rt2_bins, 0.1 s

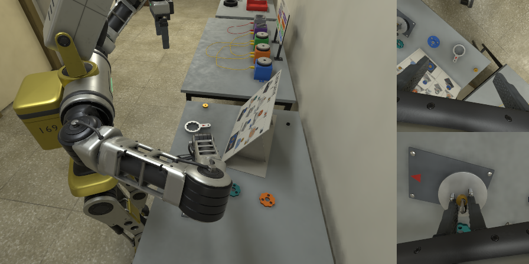R 338 -193 69, 0 0 -100, -1 100 0, 18. L 304 156 466, 0 0 -100, 0 100 0, 110. Base. Camera 185 -636 786, 21 68 -70, 95 -30 0

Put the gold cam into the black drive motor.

0 128 128 127 128 128 128 217 128 128 128 128 128 128 0 128 128 128
